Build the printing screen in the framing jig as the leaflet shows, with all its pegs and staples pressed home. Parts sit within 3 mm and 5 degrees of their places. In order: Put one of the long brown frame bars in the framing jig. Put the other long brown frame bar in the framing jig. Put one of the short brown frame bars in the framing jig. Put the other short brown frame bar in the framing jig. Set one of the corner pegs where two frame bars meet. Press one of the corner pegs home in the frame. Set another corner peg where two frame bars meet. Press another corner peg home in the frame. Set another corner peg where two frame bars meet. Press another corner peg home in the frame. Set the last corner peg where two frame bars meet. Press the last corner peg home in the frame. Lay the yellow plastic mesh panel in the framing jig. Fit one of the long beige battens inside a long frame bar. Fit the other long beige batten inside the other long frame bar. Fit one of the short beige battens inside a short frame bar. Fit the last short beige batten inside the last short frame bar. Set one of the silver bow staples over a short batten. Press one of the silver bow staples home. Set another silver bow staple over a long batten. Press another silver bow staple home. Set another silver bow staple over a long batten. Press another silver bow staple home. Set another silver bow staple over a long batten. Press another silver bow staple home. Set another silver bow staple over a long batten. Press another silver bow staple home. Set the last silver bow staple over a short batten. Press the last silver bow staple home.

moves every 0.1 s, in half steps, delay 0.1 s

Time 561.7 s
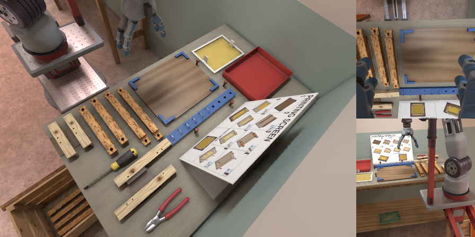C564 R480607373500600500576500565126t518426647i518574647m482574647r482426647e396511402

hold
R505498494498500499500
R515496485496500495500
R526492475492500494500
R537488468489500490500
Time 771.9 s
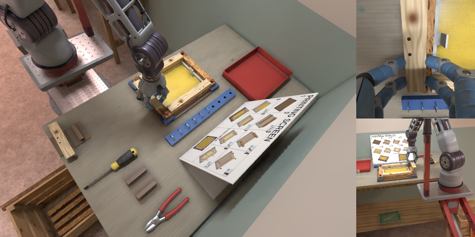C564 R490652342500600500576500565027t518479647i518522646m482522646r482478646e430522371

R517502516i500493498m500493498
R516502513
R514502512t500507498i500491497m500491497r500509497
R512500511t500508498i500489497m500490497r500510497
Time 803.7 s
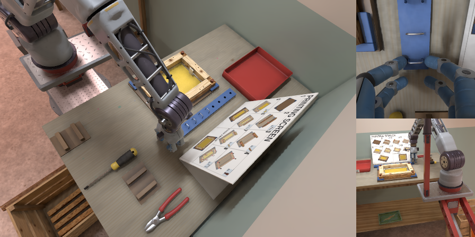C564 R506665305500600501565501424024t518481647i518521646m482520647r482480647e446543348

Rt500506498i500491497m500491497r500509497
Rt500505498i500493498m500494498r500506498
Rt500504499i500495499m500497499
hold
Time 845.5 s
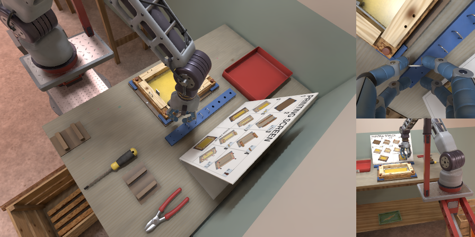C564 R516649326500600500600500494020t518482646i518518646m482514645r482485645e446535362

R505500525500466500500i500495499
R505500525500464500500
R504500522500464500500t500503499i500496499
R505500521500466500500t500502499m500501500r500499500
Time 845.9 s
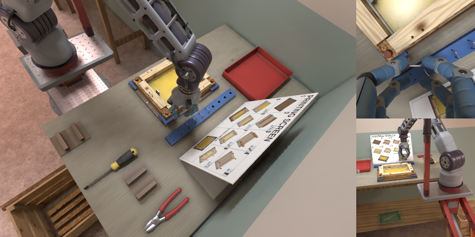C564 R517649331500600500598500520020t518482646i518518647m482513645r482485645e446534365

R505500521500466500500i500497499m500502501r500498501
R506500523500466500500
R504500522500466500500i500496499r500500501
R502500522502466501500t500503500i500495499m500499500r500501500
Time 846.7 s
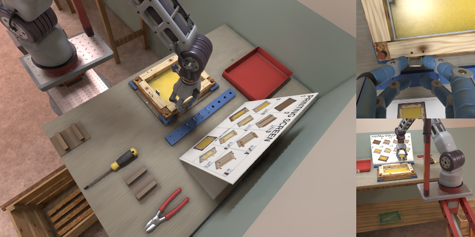C564 R519650340500600501579499562020t518482646i518518647m482514646r482484646e447533369

R503510511i500498499m500502500
R502504505500498500500t500501500r500499500
Ri500497499
Rt500503499i500494498m500498499r500502499
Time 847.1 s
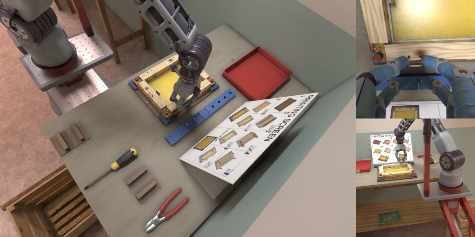C564 R519651341500600501577500564021t518481647i518518647m482516646r482483646e447534369

hold
Rt500504499i500495499m500498500
hold
R500502500498500499500m500499500r500501500
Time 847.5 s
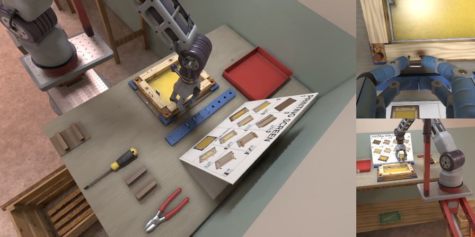C564 R519651341500600501577500564019t518482646i518517647m482514645r482485645e447534369

R500504500495498497500
R499504502493498496500t500502499i500497499m500501500r500499501
R499504502493500496500m500502501r500498501
R499504502495500497500
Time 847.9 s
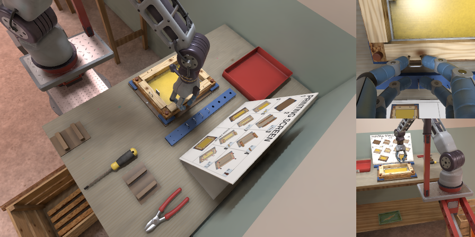C564 R519652341502600496576501565019t518482646i518518647m482514645r482484646e447533370

R499502502496500495500i500498499r500498500
R497502501495498497500t500501500m500501500
Rm500501500
R500502500500500500500
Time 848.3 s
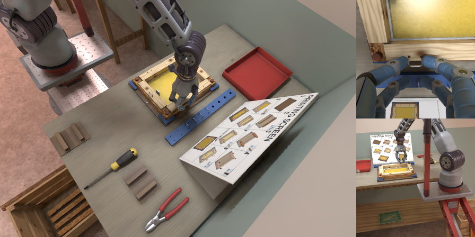C564 R519652341504600493576501565020t518482647i518518647m482516646r482483646e446532371

hold
Rt500502499
hold
Ri500497499m500499500r500501500
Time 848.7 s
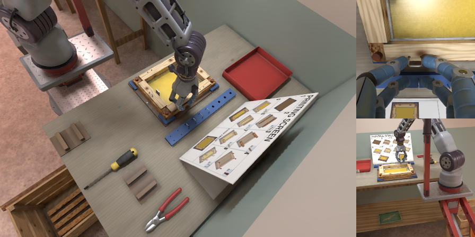C564 R519652341504600494576501565020t518482646i518518647m482516646r482483646e446532371

Rt500503499i500495499m500498499r500502499
R498502499t500504499m500497499r500503499
R497506501
hold
R499506502t500498501i500503501m500504502r500497502
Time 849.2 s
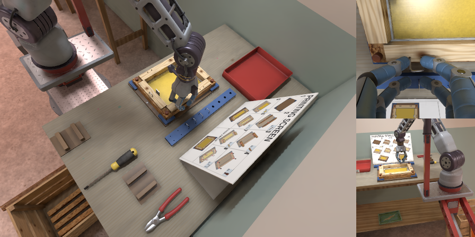C564 R519653341504600494576501565012t518485645i518514646m482513645r482485645e446532371

R500506500i500504501
R500506500m500504501
R500504500r500499500
R500504500
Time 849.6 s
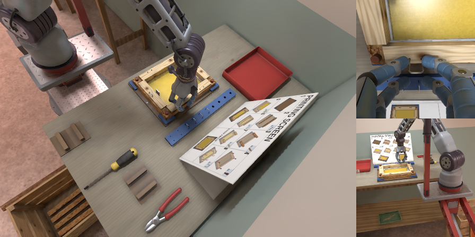C564 R518654341504600494576501565019t518483647i518517647m482518647r482482647e447533371

hold
hold
hold
R500496500502500501500
R500492500505500503500
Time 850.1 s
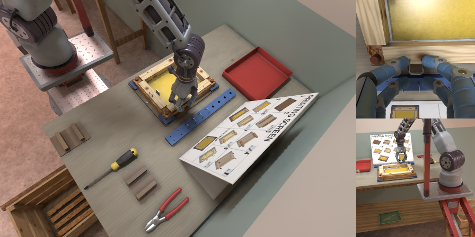C564 R518654341504600494576501565019t518483647i518518647m482518647r482482647e447533371

R500490500507502504500
R497490501507502504500
R499492502507500504500
R499494502504500505500
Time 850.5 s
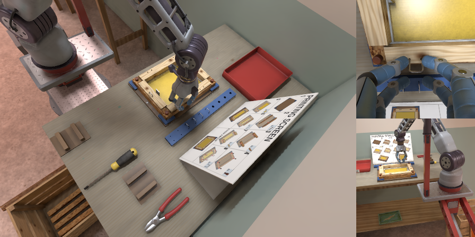C564 R518652342501600499576500564019t518483647i518518647m482518647r482482647e447533370

R501496503503500504500
hold
R500500500
hold
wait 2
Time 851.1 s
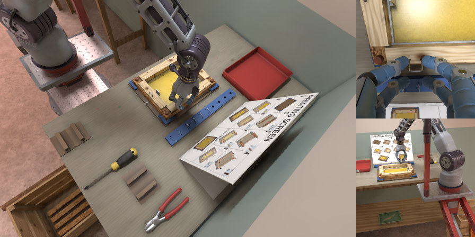C564 R518652342500600500576500564019t518483647i518518647m482518647r482482647e447533369

R499500502t500504500i500496500m500496500r500503500
Rt500505500i500495500m500495500r500505500
R499500502t500505500i500494500m500495500
R499500502t500505500i500494500m500495500r500505500
R499500502t500505500i500494500m500495500r500505500
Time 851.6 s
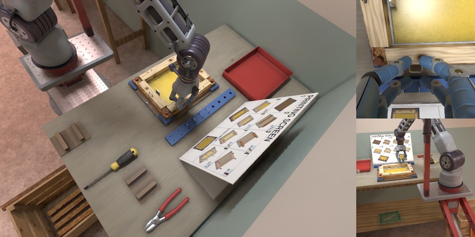C564 R518652342500600500576500564007t518489647i518512647m482513647r482487647e447533370

R499500502t500505500i500494500m500495500r500505500
R499500502t500505500i500494500m500495500r500505500
R499500502t500504500m500495500r500505500
R497500501t500504498i500493497m500494498r500505498
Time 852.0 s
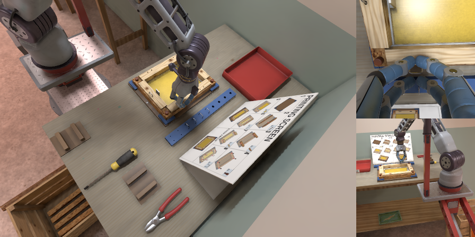C564 R518652343500600500576500564000t518493647i518507648m482507647r482493647e447533370

Rt500516492i500477487m500479489r500521489
Rt500527483i500463473m500465475r500535475
Rt500534476i500455461m500457463r500543464
Rm500457464
hold
Ri500455462
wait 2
R499500502
R498500504
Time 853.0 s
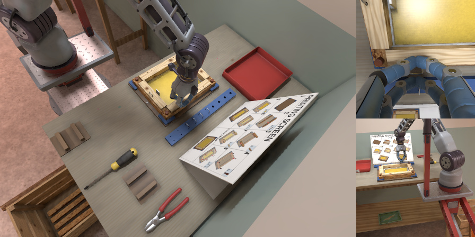C564 R517652343500600500576500564000t518497646i518505647m482504645r482495645e447533370

R498500504
R498500504
hold
R496500503
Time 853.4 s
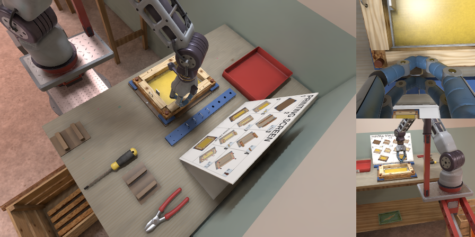C564 R517652343500600500576500564000t518497646i518505647m482504645r482495645e446532370

R496502503
hold
R499502502
R498502504
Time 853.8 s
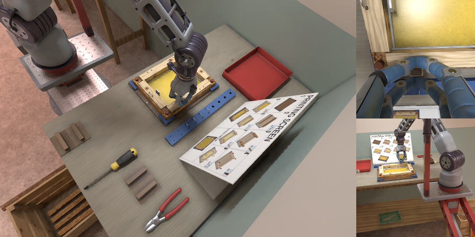C564 R516652344500600500576500564000t518497646i518505647m482504645r482495645e446532371

R498502504
R499502502
hold
hold
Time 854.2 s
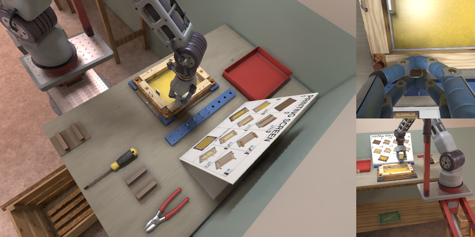C564 R516652344500600500576500564000t518497646i518505647m482504645r482495645e446532371

hold
R497500501
R496500503
hold
R499502502
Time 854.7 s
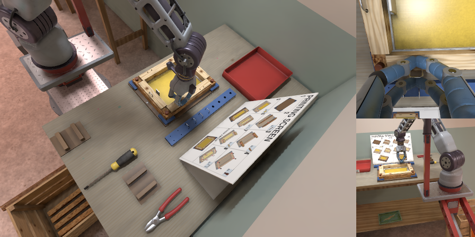C564 R516652345500600500576500564000t518497646i518505647m482504645r482495645e446532371

R499502502
R498502504
hold
R497500501
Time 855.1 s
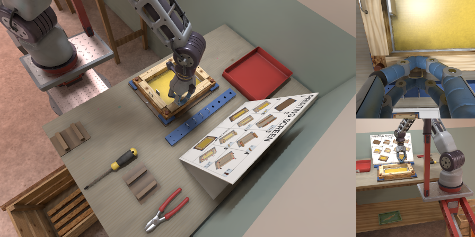C564 R515653345500600500576500564000t518497646i518505647m482504645r482495645e446532371

hold
R497500501
R499500502
hold
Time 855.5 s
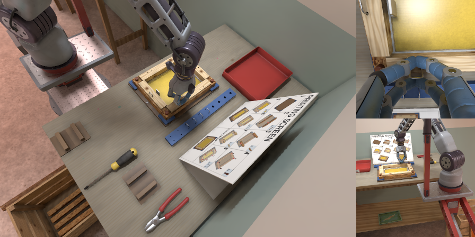C564 R515653345500600500576500564000t518497646i518505647m482504645r482495645e446532371

hold
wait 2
R497500501
hold
R497500501
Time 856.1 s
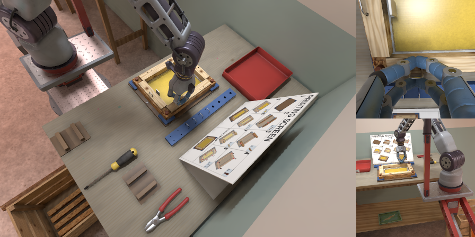C564 R515653346500600500576500564000t518497646i518505647m482504645r482495645e445531371

R499500502
R499500502
R499500502
R499500502
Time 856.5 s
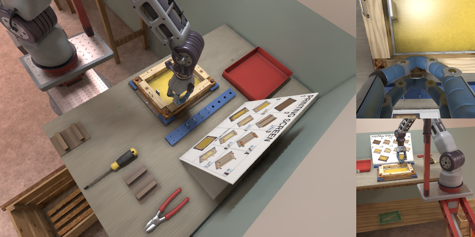C564 R514653346500600500576500564000t518497646i518505647m482504645r482495645e445531371

hold
hold
hold
R501498498
R502496496
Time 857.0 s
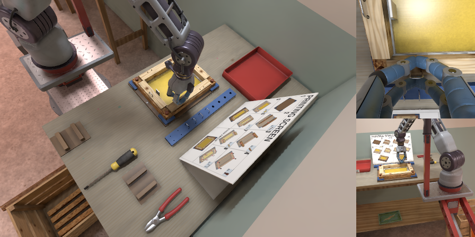C564 R514653346500600500576500564000t518497646i518505647m482504645r482495645e445531372

R502494496
R501492498
R500492500
R500492500
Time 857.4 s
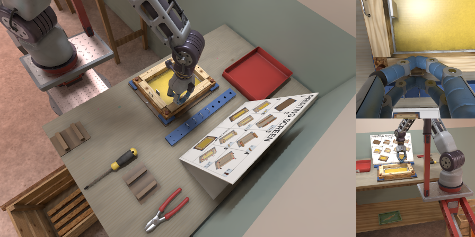C564 R515651345500600500576500564000t518497646i518505647m482504645r482495645e445531372

R502492501
R502492501
R502492501
R500492500
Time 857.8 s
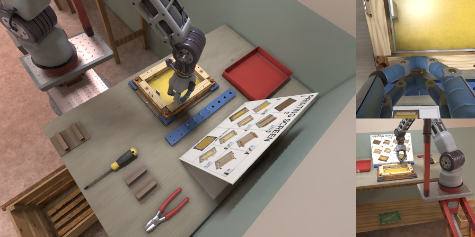C564 R515650346500600500576500564000t518497646i518505647m482504645r482495645e444530372

hold
hold
hold
R498500504
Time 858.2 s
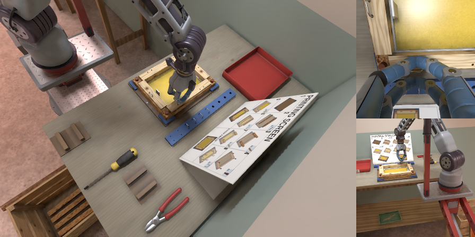C564 R515649346500600500576500564000t518497646i518505647m482504645r482495645e444530372

R497502505
R497502505
R495502504
R495500504
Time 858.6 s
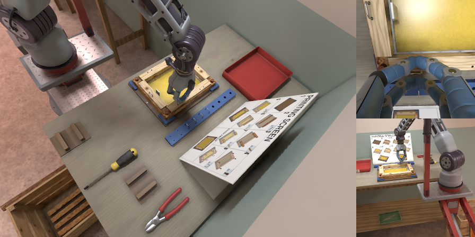C564 R514649347500600500576500564000t518497646i518505647m482504645r482495645e443530372

R497500505
R498502504
R498504504
R499506502
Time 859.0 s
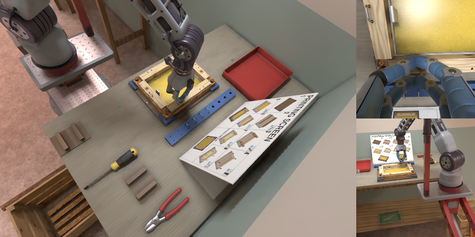C564 R514650347500600500576500564000t518497646i518505647m482504645r482495645e443529373

R499506502
R498508499
hold
hold
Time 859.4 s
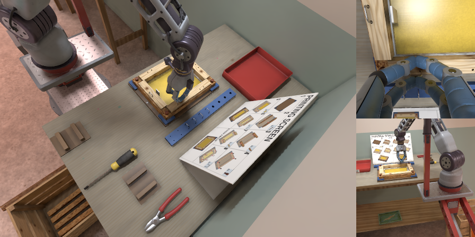C564 R514650347500600500576500564000t518497646i518505647m482504645r482495645e443530373

Rm500458465
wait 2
R500506500
hold
R501508498
R501508498
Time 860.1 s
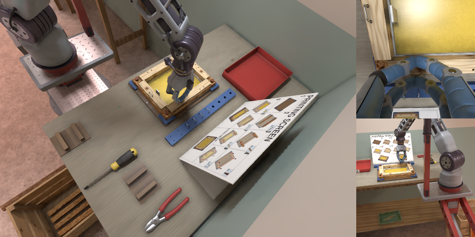C564 R514651347500600500576500565000t518497646i518505647m482504645r482495645e444530373

R501508498
R500508500
R500508500
R500508500
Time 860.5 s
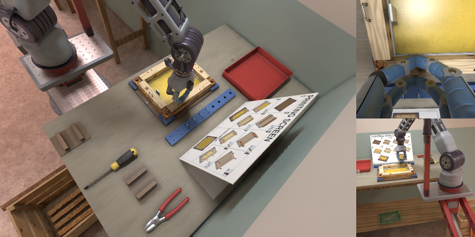C564 R514651347500600500576500565000t518497646i518505647m482504645r482495645e444530372

hold
hold
hold
R500506500
R500510500
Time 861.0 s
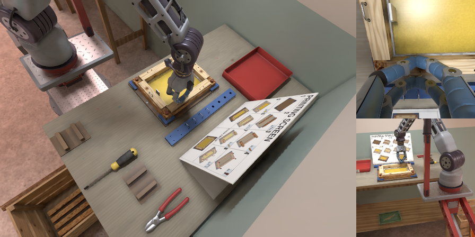C564 R514652347500600500576500564000t518497646i518505647m482504645r482495645e444530372

R500512500
R498512499
R498514499
R498516499
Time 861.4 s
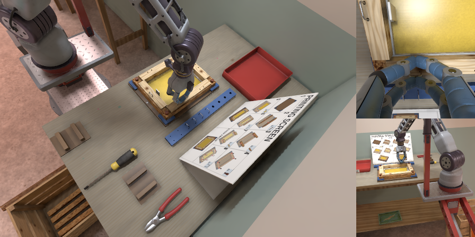C564 R514652347500600500576500565000t518497646i518505647m482504645r482495645e445531372

R497516501r500542466
R497518501
R498518499
R498516499
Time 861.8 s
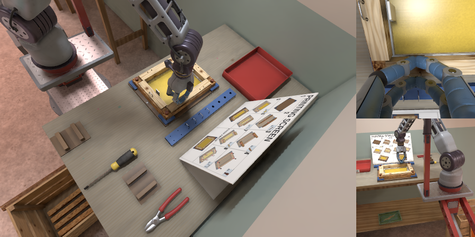C564 R514653347501600500576500565000t518497646i518505647m482504645r482495645e445531372

hold
hold
hold
R498514499
R498516499
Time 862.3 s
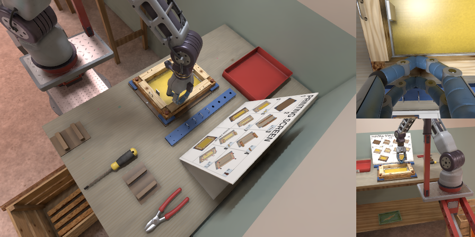C564 R514654347500600500576500565000t518497646i518505647m482504645r482495645e445531372

R497520501
R497522501
R497524501
R497526501
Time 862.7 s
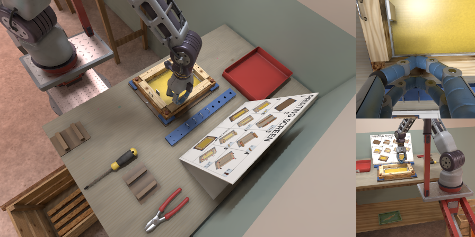C564 R514654347501600499576500564000t518497646i518505647m482504645r482495645e445531372

hold
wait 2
R497514501
R498502499
R498492499
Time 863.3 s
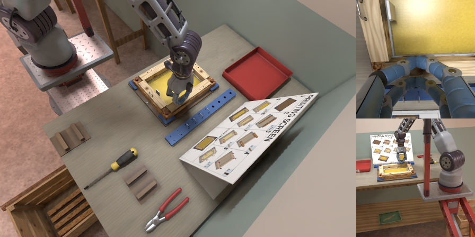C564 R514654347500600500576500565000t518497646i518505647m482504645r482495645e445531372

R500484500
hold
R500494500
hold
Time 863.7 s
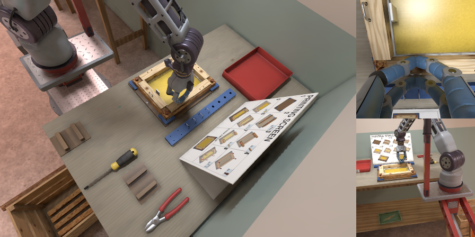C564 R514652347500600500576500564000t518497646i518505647m482504645r482495645e444530372

hold
R503496495500508500500t500531477m500459466
R501492489500516500500t500520486i500467476m500470479r500530479
R502490483500524500500t500498497i500494494m500497496r500504496
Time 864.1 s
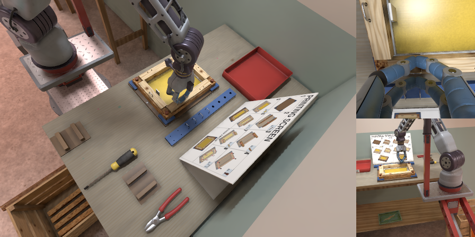C564 R514651346500600500580500560000t518496646i518505647m482504645r482495645e444530372

R504490480500530500500t500481501i500516500m500518501r500483501
R506494480500532500500t500481502i500520501m500519502r500481502
R506498480500534500500
R506500480500534500500t500495500m500508501
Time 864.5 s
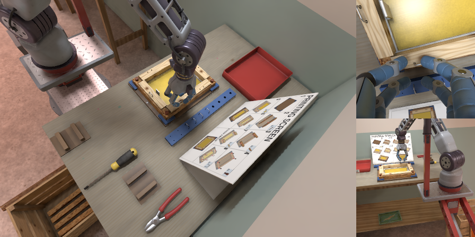C564 R515649342500600500591500540028t518477647i518521646m482521647r482479646e444531370

R504500480500534500500
R504500480500534500500
R504502480500534500500
R506502480500534500500
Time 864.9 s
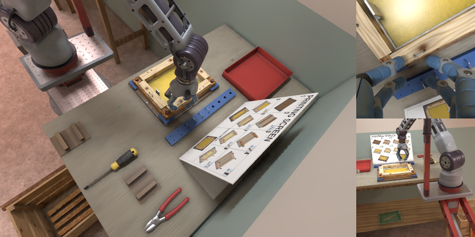C564 R516649337500600501599500516032t518476646i518525647m482524647r482476647e445532368

R507500479500534500500
R507500479500534500500
R507500479500534500500
R506500480500534500500
